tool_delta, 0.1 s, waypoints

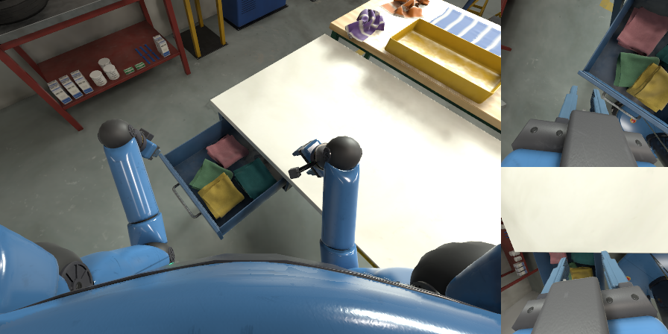R 170 621 353, -13 90 42, 61 41 -68, 63. L -336 653 416, -6 92 39, 86 25 -45, 28. Base. Head 0 62. Camera 1544, 0 88 47, 100 0 0

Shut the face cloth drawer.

R525527490498498501497 B500500500
